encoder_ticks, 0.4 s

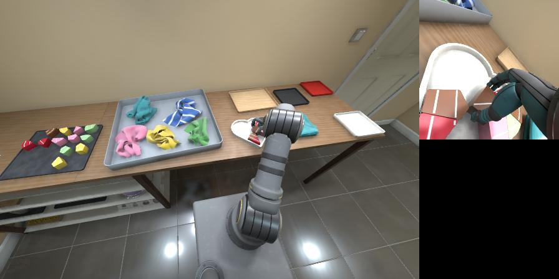R joints 26 44 -13 88 64 38 -88, 538 -237 39, 0 4 -100, 99 11 1, 59, tips 13 3 105, 17 75 106, 3 75 105. Torso joints 562. Base. Head -10 52. Camera 14 145 677, 61 -11 -79, -17 -98 0
2345,2545,1900,3045,2777,2475,1044,59,13,3,105,17,75,106,3,75,105,562,0,0,2048,1934,2639

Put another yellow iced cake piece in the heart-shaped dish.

2264,2436,1849,3112,2719,2441,1197,55,13,5,105,17,74,106,3,74,105,562,0,0,2048,1933,2638
